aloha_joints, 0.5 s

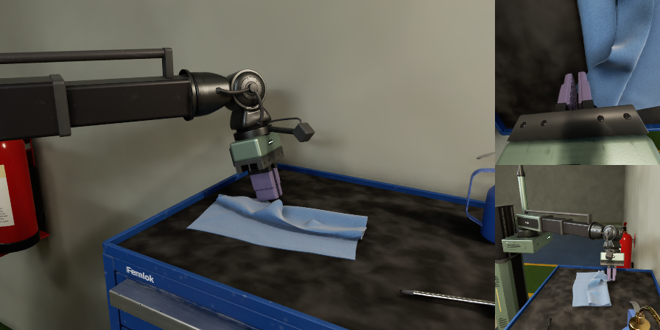R joints 32 166 166 -15 -81 -128, 671 -441 979, 0 -31 -95, -99 -12 4, 8. Torso joints 683. Camera 18 -811 1277, 80 51 -31, 54 -84 0
[0.555, 0.166, 0.166, -0.267, -1.411, -2.231, 0.08, 0.683]

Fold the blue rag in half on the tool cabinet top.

[0.553, 0.167, 0.167, -0.269, -1.411, -2.229, 0.24, 0.683]
